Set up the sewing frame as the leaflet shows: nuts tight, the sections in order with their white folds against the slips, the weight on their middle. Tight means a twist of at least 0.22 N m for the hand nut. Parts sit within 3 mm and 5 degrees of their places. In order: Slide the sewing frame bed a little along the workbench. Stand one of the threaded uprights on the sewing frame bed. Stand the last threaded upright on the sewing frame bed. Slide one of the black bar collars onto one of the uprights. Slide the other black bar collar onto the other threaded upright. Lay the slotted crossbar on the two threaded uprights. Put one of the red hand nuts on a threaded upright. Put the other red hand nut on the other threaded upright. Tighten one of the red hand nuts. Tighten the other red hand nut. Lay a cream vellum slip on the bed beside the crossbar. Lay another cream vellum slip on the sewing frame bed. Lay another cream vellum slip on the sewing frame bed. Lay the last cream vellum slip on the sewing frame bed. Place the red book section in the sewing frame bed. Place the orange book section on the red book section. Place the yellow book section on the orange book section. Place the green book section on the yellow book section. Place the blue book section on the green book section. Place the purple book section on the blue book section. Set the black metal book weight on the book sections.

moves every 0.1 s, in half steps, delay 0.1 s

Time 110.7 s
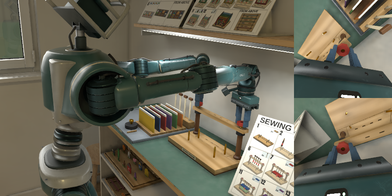C517 R598609514501600500470500595036e544550462 L565609575499600499555501584036e492568582

R499500502503610500500 L500504500500614500500
R500500500502612501500e498496503 L498504499500614500500
R500500503502612501500 L500504500502616501500e496492505
R499498502500612500500 L500504500502616501500
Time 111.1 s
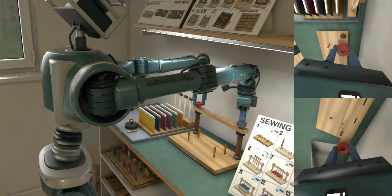C517 R598609514501600500550500586036e544550462 L565609575499600501599501515036e492567582

R499498502500614500500 L500504500500616500500
R499498502503614500500e503494500 L502504501501616498500
R499498502503614500500 L500504500501618498500
R500500500503614500500 L500504500501618498500e494492511
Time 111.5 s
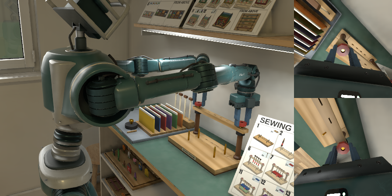C517 R598609514501600499598499519036e544549463 L565609575500600501575501434036e492566584

R500500503502612501500 L502504501501616498500
R500498503502612501500e496496505 L502504501501616498500
R500498503503614500500 L502504501502616497500
R500498500503612500500 L502504501502614497500
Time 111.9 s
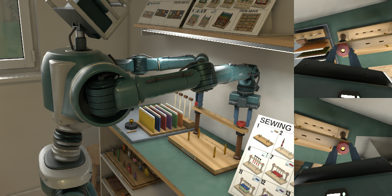C517 R598609514501600499579499438036e543548463 L565609575501600501498501400036e491564585

R502498501503612500500e500494503 L503504500502614497500
R502498501502612501500 L502504501500616497500
R502498501502614501500 L502504501500618497500
R500500503501614498500 L502504501500616497500e495494506
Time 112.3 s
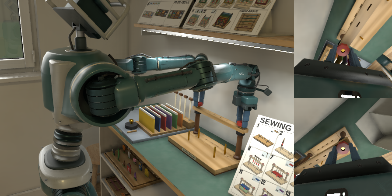C517 R598609514500600499505499400036e543548464 L565609575502600500422501437036e490564586

R500500500501612498500 L503504500500614497500
R502500501503612500500 L503504500500616497500
R502500501503614500500 L503504500500616497500
R502500501503612500500 L503504500500616497500
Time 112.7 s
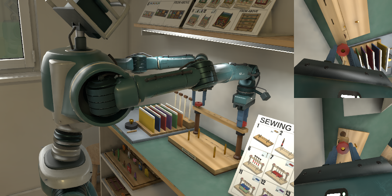C517 R598609514500600500428500430036e543547463 L565609575501600498402501519036e490562586

R502500501501612498500 L501504498500616497500
R502500501502614501500e496492505 L501504498500616497500e499494504
R502500501502614501500 L501504498498616499500
R500500500501604498515 L503504500498608499514
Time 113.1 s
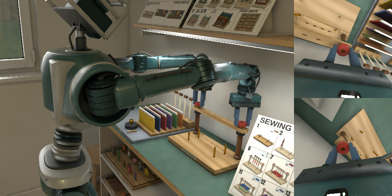C517 R598609514500600500400500508036e543547464 L565609575500600498451501587036e491561586

R500500500501564498511 L502504497498566499511
R501500498500522500500 L501502498498522499500
R500500500 L500498500498504499500
R499500502500500500500
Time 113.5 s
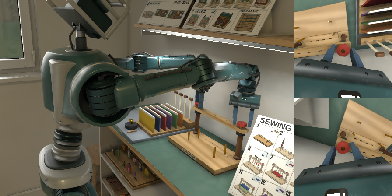C517 R598609514501600500411500546047e543546463 L565610575500600498489502599047e491561585

hold
hold
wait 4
R500502500
hold
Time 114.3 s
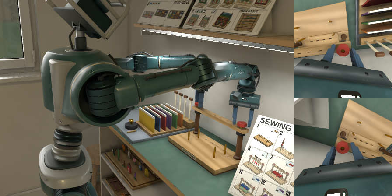C517 R598609514501600500411501546047e543546464 L565610575500600498489502599047e491561585

hold
hold
R500500500500452500500 L501500498500452500500
R500500500500402500500 L501500498500402500500
R501500498500386500500e501500498 L500500500500386500500e496500505
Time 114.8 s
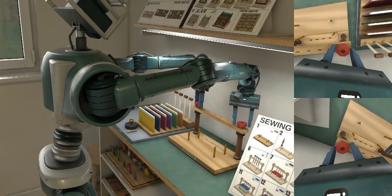C517 R598609514501600500406501533047e543546463 L565610575500600498475502597047e491562585

R501500498500384500500 L500500500500384500500
R500498500500384500500 L502500501500384500500
R498500499498384499500 L500502503500384500500
R500500497498386499500e501498498 L500500500499386502500e498500499
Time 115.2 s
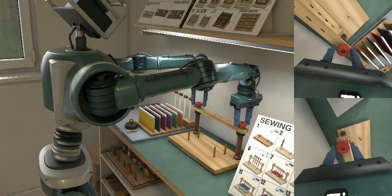C517 R598609514500600501414501448047e544547463 L565610575502600499410503543047e490562586

R500500500500384500500 L500498500499384502500
R500498500500384500500 L500498500500384500500
R500500497499386502500 L498500499500384500500
R500500500498384499500 L498500499499382502500e502500497
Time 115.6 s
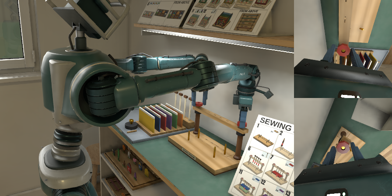C517 R598609514500600501484501401047e544548462 L566609575502600500409502459047e490563586

R499500502498384499500 L500498500499384502500
R500500500500386500500e499500502 L500498500500386500500
R500500500500384500500 L500500500498384499500
R500498500498384499500 L500502500498384499500
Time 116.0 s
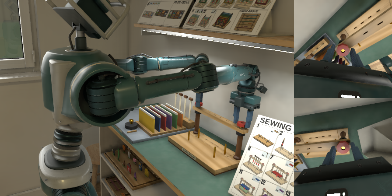C517 R598609514500600500565500424047e544549462 L565609575501600501474502404047e491564585

R500500500498384499500 L500500500499384502500e502500494
R501502498500384500500 L498500499499384502500
R501502498500384500500e502502501 L500500500498384499500
R500500500500384500500 L500502500498384499500
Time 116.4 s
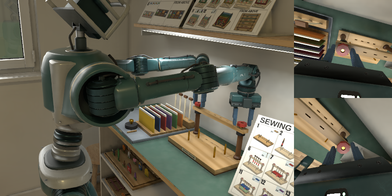C517 R598609514501600500600499502047e544550461 L565609575500600501558501418047e491565584

R500498503498384499500 L499500502498384499500
R500500500498384499500 L500500500498384499500
R500500500500384500500e501498498 L500500500500384500500e503502500
R500502500500384500500 L501500498500384500500
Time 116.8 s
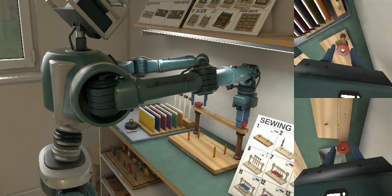C517 R598609514501600500562500578047e544551461 L565609575500600500600500492047e491567584

R500500500500384500500 L501500498498384499500
R500500500500384500500 L500502500498384499500
R501500498500394500460e501498498 L500500500500392500460e500504500
R500500500500432500460 L500498500500432500460
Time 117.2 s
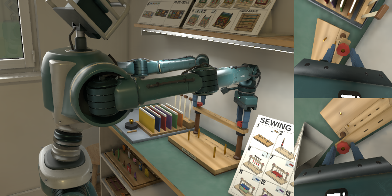C517 R598609514500600501480500598047e545551461 L565610575501600500570500571047e492568583

R499500502501476498460 L500500500500478500460
R500500500500496500463 L500500500500498500463
R502500501500502500500
L500500500500500500500
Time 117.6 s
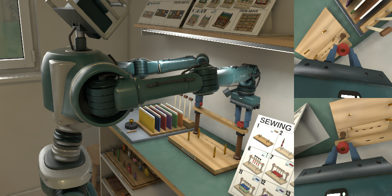C517 R598609514500600501451500587036e545551461 L565609575501600500546500589036e492568583

R500500500
hold
hold
R500500500500548500500 L500500500500550500500
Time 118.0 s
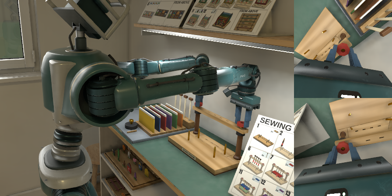C517 R598609514500600500452500588036e545551461 L565609575501600500545500589036e492568583

R500500500500596500500 L500500500500598500500
R500500500500612500500 L500500500500614500500
R500500500500616500500e499494502 L500502500500616500500
R500500500500618500500 L500500500501616498500
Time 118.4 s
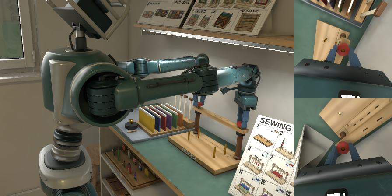C517 R598609514500600500506500600036e545551461 L565609575500600500587500550036e492568583

R500500500500616500500 L500500500501618498500e497490508
R500500500500616500500 L502500501501618498500
R500500500500616500500e498490503 L502500501501616498500
R500500500500616500500 L502500501501616498500
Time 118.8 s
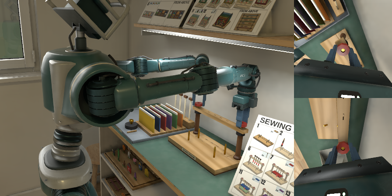C517 R598609514501600500581499559036e544550461 L565609575500600500594500465036e491566584

R500500500500614500500 L503500500501616498500
R500500500502616501500 L503500500501616498500
R500500500502616501500 L503500500500616497500e498490506
R500500500500616500500 L503500500500616497500
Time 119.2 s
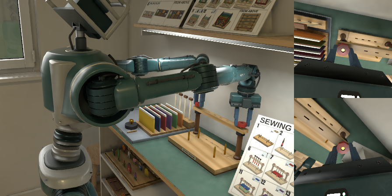C517 R598609514501600500597499475036e544549461 L565609575499600500533500406036e491565584

R500500500500616500500e498492503 L501500498500618497500
R500500500502616501500 L501500498500618497500
R500500500502616501500 L501500498498616499500
R500500500502616501500 L503500500500616500500
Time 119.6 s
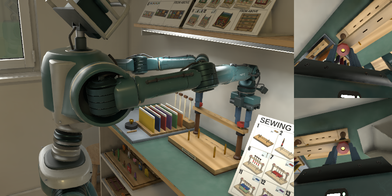C517 R598609514501600500543500410036e544548462 L565610575500600501448500415036e491563585

R500500500500614500500e496492502 L501500498500616500500
R500500500500616500500 L501500498498616499500
R500500500502616501500 L500500500498616499500e495494506
R500500500502616501500 L501500498498618499500
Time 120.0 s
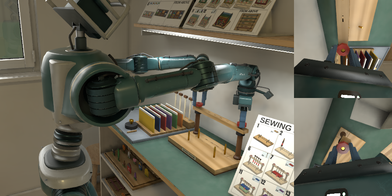C517 R598609514500600500459500409036e544548463 L565610575500600501401500485036e491563585

R500500500500614500500 L500500497500616500500
R499500502500616500500e496490502 L500500497500618500500
R500500500501616498500 L500500500498616499500
R500500500501616498500 L500500500497616500500
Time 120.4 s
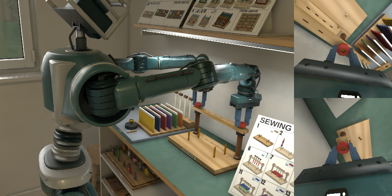C517 R598609514500600500404500473036e543547463 L565610575500600501426500567036e491562585

R500500500502608501514 L500500500500608500514
R500500500502568501511 L500500500500568500511
R500500500 L500500500e499492502
hold
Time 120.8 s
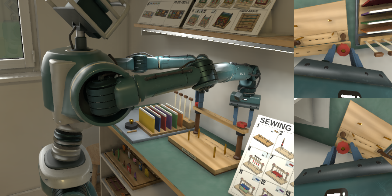C517 R598609514500600501410499544049e543546463 L565610575501600501490500599047e491562586

hold
hold
R500500500498452499500e497496500 L499500502500452500500
R500500500498404499500 L499500502500404500500
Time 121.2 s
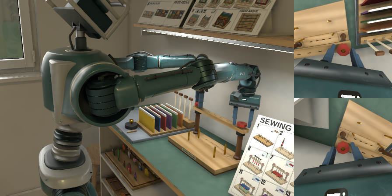C517 R598609514500600501411500545047e543547463 L565610575501600500491500600047e491561586

R500500500500386500500 L500500500500386500500
R500502500500384500500e501500498 L501500498500384500500
R500502500498386499500 L501500498500386500500
R500500500498386499500 L500500500500386500500
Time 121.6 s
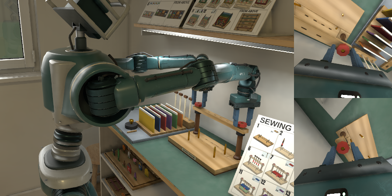C517 R598610514500600500405500468047e544547463 L565610575501600501422500563047e491562585

R498500499499386502500 L499502502500386500500e500500500
R500500500499384502500 L500502500500386500500
R500500500498386499500 L500500500498386499500
R500502500498386499500e501498498 L500500500498386499500
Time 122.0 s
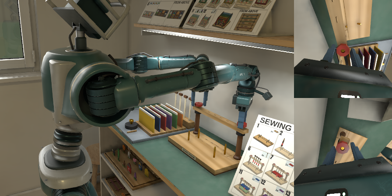C517 R598609514500600500464500407047e544548462 L565610575500600501402500482047e491562585

R500500500500384500500 L500500500500384500500
R499500502500384500500 L500498500500386500500
R500502500497384500500 L500500500500384500500e501502498
R500500500497384500500 L500500500500384500500
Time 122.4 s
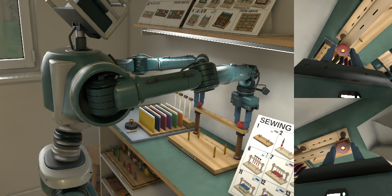C517 R598610514501600500548499412047e544548461 L565610575500600501450501413047e491564585

R500500500500386500500e501496498 L500500500498386499500
R498500499500384500500 L500500500498386499500
R500500500498386499500 L499500502500386500500e500502500
R500502500497386500500 L500500500500386500500
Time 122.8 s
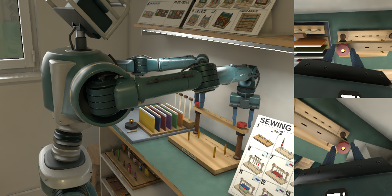C517 R598610514501600500598499481047e545548460 L565610575500600500535500406047e491565584

R500500500497384500500 L500500500498384499500
R500500500500384500500 L500502500498384499500
R500500500500384500500e501500498 L500500500500386500500e502502497
R500500500498384499500 L500500500500386500500
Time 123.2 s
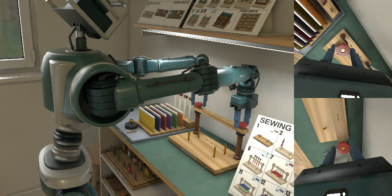C517 R598610514501600500578499563047e545550460 L565610575501600500594499466047e491566584

R502498501498386499500 L500500500500384500500
R500500500499384502500 L500502500500384500500
R500500500499384502500e499500502 L500500500500384500500e501506498
R500502500498392499460 L500498500498392499460
